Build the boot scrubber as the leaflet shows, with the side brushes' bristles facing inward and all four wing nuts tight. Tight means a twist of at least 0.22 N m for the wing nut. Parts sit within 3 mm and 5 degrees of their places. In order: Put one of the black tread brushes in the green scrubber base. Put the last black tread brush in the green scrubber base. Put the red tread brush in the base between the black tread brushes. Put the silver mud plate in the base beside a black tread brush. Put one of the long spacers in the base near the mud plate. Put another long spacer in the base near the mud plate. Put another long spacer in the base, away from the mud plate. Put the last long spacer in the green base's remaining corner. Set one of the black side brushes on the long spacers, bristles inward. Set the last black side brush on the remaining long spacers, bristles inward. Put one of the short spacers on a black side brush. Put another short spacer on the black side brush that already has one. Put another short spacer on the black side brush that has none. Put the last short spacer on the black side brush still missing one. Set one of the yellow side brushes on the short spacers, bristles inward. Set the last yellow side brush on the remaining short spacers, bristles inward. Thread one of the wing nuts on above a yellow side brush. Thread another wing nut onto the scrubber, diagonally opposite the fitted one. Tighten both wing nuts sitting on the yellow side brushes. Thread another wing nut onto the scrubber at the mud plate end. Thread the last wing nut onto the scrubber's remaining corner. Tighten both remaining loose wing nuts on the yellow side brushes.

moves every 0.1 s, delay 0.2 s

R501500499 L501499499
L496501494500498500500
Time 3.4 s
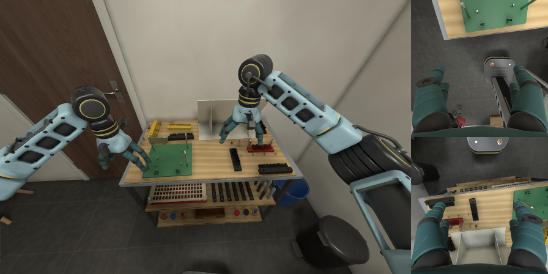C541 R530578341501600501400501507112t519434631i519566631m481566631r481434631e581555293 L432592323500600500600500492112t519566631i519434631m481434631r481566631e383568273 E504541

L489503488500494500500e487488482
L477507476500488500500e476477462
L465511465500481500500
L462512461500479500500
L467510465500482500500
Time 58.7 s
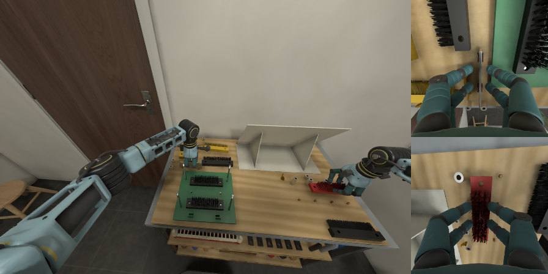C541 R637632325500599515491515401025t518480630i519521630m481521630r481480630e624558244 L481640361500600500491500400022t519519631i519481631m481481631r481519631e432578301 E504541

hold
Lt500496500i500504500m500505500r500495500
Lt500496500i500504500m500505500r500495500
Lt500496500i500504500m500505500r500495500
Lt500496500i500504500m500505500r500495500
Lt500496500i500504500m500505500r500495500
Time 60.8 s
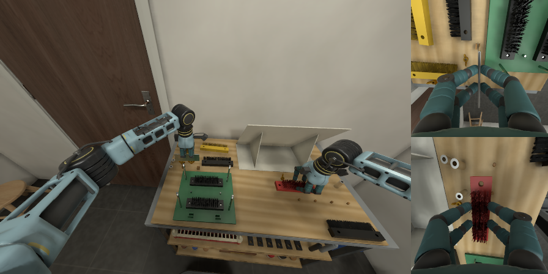C541 R593626325501599515492515401025t518480630i519521630m481521630r481480630e623556246 L477619357500600501499501400000t519507630i519492630m481492631r481507631e425571302 E504541

R402486497500499501500e472500556 L436464448499466500500e431485467
R402487498e464499561 L432471444499464500500e431483459
R402488499 L431475443498464501500e434483452
R402488499500499501500 L437482447498467500500e445487451
R403488499 L447488455498471501500e456489455
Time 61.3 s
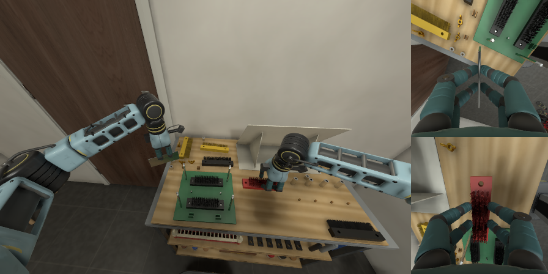C541 R556621324501599515493515401025t518480630i519521631m481521630r481480630e616556265 L455603340501600502539502408000t519507630i519492630m481492631r481507631e401566292 E504541

R404489499500499501500 L465497469498480501500e471493467
R406493499 L480504482498488501500
R414506498500499501500 L492505491
R425521498
R446533497501499501500
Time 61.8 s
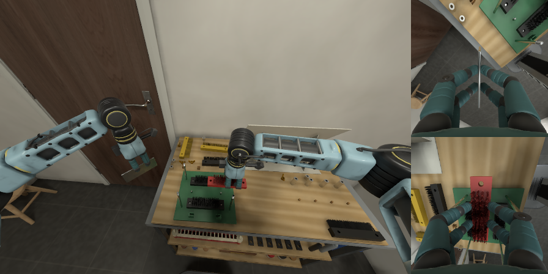C541 R520618325501599514494514401025t518480630i519521631m481521630r481480630e593556288 L439601327500600501565501424000t519507630i519492630m481492631r481507631e385563277 E504541

R467538497
R485533498
R496526499
hold
hold
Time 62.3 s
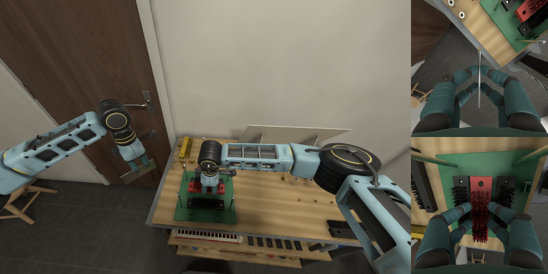C541 R502629324500599515495515401025t518480630i519521631m481521630r481480630e575562295 L439602326500600500566500425000t519507630i519492630m481492631r481507631e384563276 E504541

hold
R501501499
hold
hold
hold
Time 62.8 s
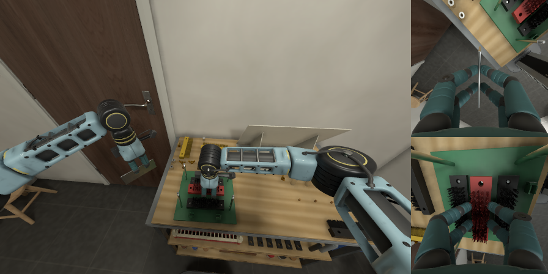C541 R502632324500599515495515401025t518480630i519521631m481521630r481480630e574564295 L439602326500600500566500425000t519507630i519492630m481492631r481507631e384563276 E504541

hold
hold
R502499499 L502499499
R503499498 L503499499
hold
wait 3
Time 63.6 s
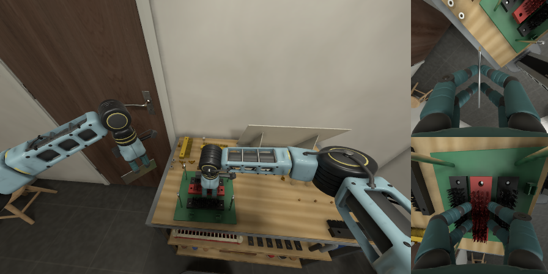C541 R503633324500599515495515401025t518480630i519521631m481521630r481480630e575564295 L439602326500600500566500425000t519507630i519492630m481492631r481507631e384563276 E504541

R501500499
R500502499
R500505499501499500500
R500506499
R500507499
R501507499
R501507498
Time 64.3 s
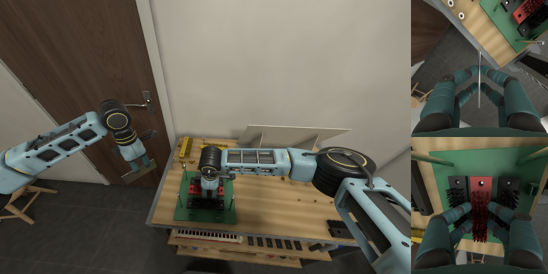C541 R502634324500599516495516401025t518480630i519521631m481521630r481480630e575565295 L439602326500600500566500425000t519507630i519492630m481492631r481507631e384563276 E504541

R501507498
R501507499
R501507499
hold
hold
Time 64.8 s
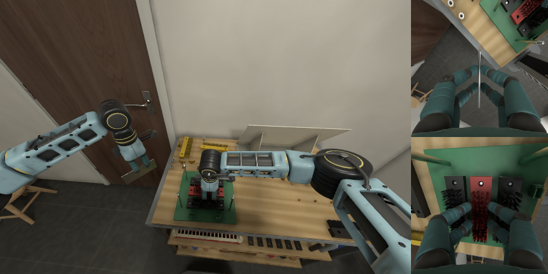C541 R502637324500599516495516401025t518480630i519521631m481521630r481480630e574566294 L439602326500600500566500425000t519507630i519492630m481492631r481507631e384563276 E504541

hold
R501500499
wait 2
R501500499t500505498i500491497m500491497r500509497 Lt500485492i500524485m500526484r500475485
Rt500501500i500501500m500499500r500499500 Lt500484491i500526484m500528483r500473483
Rt500498500i500502500m500502500r500498500
Rt500497500i500503500m500503500r500497500
hold
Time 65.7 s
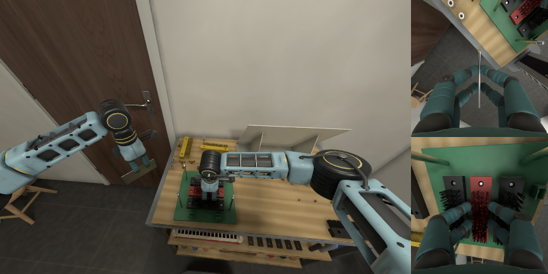C541 R503638324500599516495516401027t518479630i519522631m481521631r481478630e574567294 L439602326500600500566500425000t519507630i519493630m481493631r481507631e384563276 E504541

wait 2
Ri500503500m500503500
hold
R501499498r500501500
R501494498i500503501m500504501
R501486497i500504501
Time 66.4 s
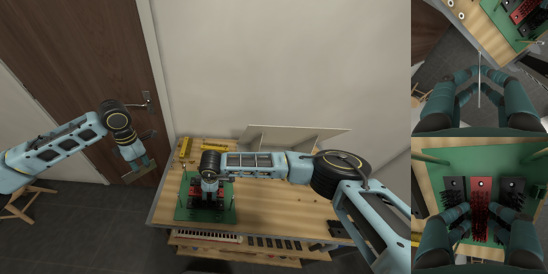C541 R503638324500599516495516401030t518476630i519523630m481522630r481476630e574567294 L439602326500600500566500425000t519507630i519493630m481493631r481507631e384563276 E504541

R502471497
R502452498i500501500m500501500
R502438499t500499500r500499500
R502429500
R504424500r500498500
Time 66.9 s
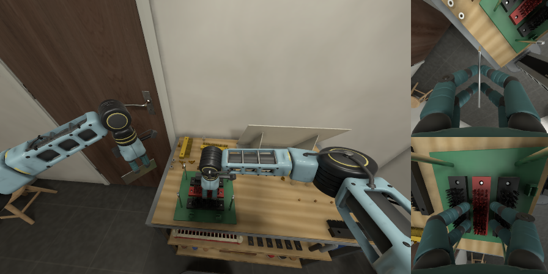C541 R503631324500599516495516401034t518476630i519526631m481526631r481477630e575564295 L439602326500600500566500425000t519507630i519493630m481493631r481507631e384563276 E504541

R506420499t500499501r500498501
R520427499499499500500m500500501 L507498496500502500500
R541441501498498500500 L518498491500506500500
R563464504497496500500 L537499483499512501500
R580488505497495500500e560495469 L559500474499520502500
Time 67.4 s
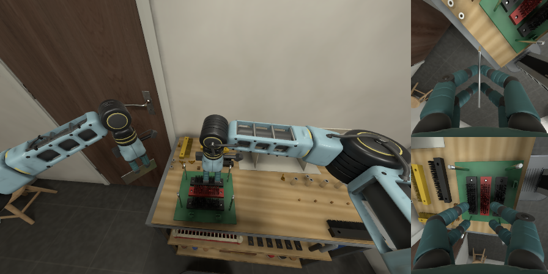C541 R505603324499599516495516401035t518475631i519526631m481525631r481474631e579551294 L440602326500600500565500424000t519507630i519493630m481493631r481507631e384563276 E504541

R589505506497495500500e564504462 L576500467499527503500e538502541
R594515506497495499500 L585500463499531503500e548493547
R596519505496495499500 L587500461499532503500e554482548
R598521505496495499500 L587504460499532503500e565481547
R598521504497495499500 L583512462499531503500e570489541
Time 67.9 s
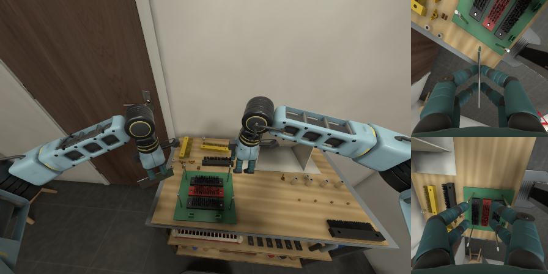C541 R532597326498599513501513401035t518474631i519526631m481525631r481474631e600549283 L460602318497600499544501410000t519507630i519493630m481493631r481507631e394564287 E504541

R596521504497495499500 L577523465499529502500e571501532
R595521503497495499500 L566537470499525502500e564512522
R594521504497495499500 L552549477499519501500
R594521505497494498500 L535555484500513500500
R595520506497494498500 L521553490500508499500
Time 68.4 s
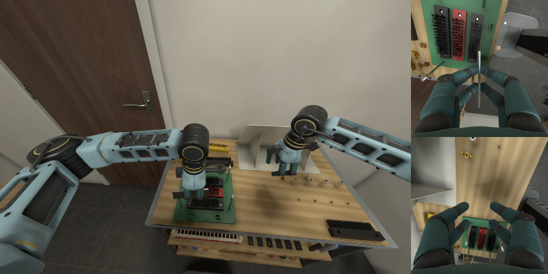C541 R568605329497600508508508401035t518474631i519526631m481525631r481474631e616553264 L491608304492600500506500400000t519507630i519493630m481493631r481507631e419562302 E504541

R595519506497495498500 L510545494
R596519506497495498500 L503533496
R595520505498495498500 L500521498
R593523505498495498500
R578527504498496498500e493506514 L499504499
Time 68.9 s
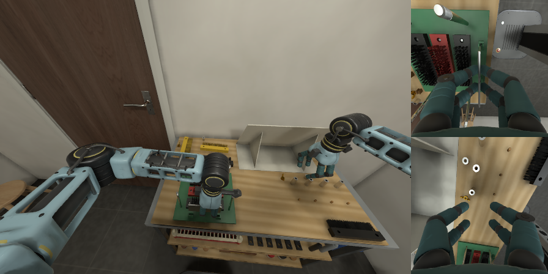C541 R604613331497600503515504401035t518474631i519526631m481525631r481474631e621555254 L500627300491600500494500400000t519506630i519493630m481493631r481507631e428570303 E504541

R554533503499497498500e492508516
R530533501e494508514
R512528500
R503519500
hold
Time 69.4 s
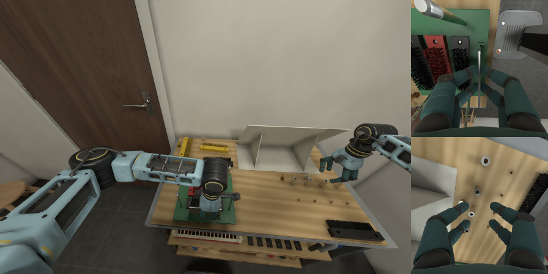C541 R632625333498600500520501402035t518475631i519526631m481525631r481474631e619558258 L500630300492600500494500400000t519506630i519493630m481493631r481507631e428571303 E504541

hold
R499501499
hold
hold
Lt500485492i500526483m500528482r500472482
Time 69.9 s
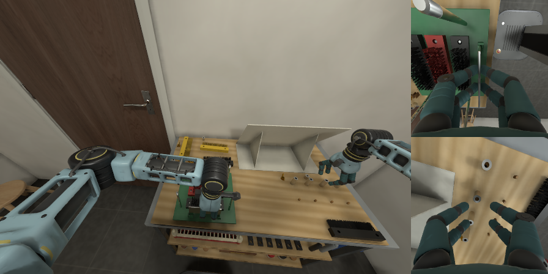C541 R633629333499600501521501402035t518475631i519526631m481525631r481474631e619559259 L500629300492600500494500400000t519506630i519493630m481493631r481507631e428571303 E504541

hold
hold
R498498499 L498499499
R497498499 L497499499
hold
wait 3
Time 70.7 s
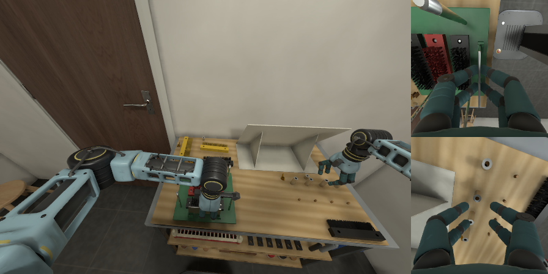C541 R632629333499600501521501402035t518475631i519526631m481525631r481474631e619559259 L500629300492600500494500400000t519507630i519493630m481493631r481507631e427571303 E504541

R499504500t500503499i500498500m500496499r500504499
R499510501t500509497i500488497m500486496r500514496
R498517502t500504499i500495499m500494498r500506498
R497521503t500510497i500486496m500485495r500514495
R497522502t500496502i500504502m500506502r500495502
R499520501
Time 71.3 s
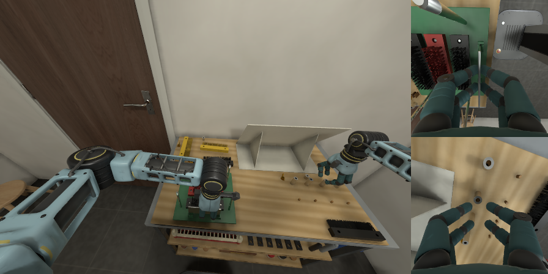C541 R632632334499600501521501402022t518480630i519519629m481517629r481482629e618560260 L500629300492600500494500400000t519507630i519493630m481493631r481507631e427571303 E504541

R499515500
R499511499
hold
hold
Rr500499500
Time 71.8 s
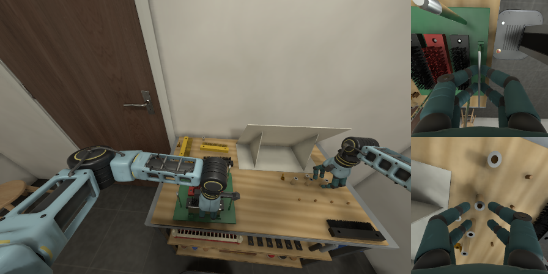C541 R632639335499600501521501402029t518477631i519522631m481522631r481478631e617563262 L500629300492600500494500400000t519507630i519493630m481493631r481507631e427571303 E504541

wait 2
R499499498t500506500i500495500m500495500r500505500
R500499498
Rt500506500i500495500m500495500r500505500
Rt500506500i500495500m500495500r500505500
Ri500495500m500495500r500505500
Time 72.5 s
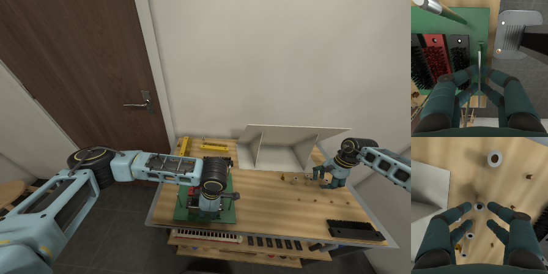C541 R632640335499600501521501402023t518481631i519520631m481520631r481480631e617563262 L500629300492600500494500400000t519507630i519493630m481493631r481507631e427571303 E504541

R499498499t500502499i500498499m500498499r500502499
R499497499t500505497i500492497m500493497r500507497
R500496499t500510496i500485494m500487495r500513495
Rt500513494i500480491m500482492r500518492
Rt500512495i500481492m500486494r500514494
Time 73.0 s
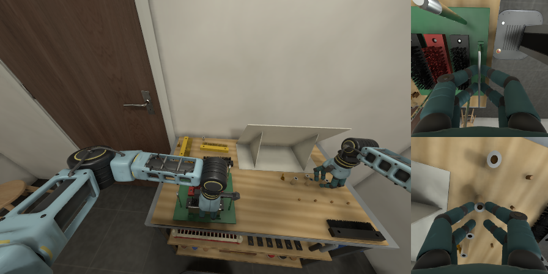C541 R632640334499600501521501402014t518486631i519516631m481514630r481486630e617563262 L500629300492600500494500400000t519507630i519493630m481493631r481507631e427571303 E504541

hold
Ri500481492
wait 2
R499493499t500510497i500483493m500492497r500507497
R499486499i500484493m500494497r500506497
R499476499t500509497i500485494m500494498r500505498
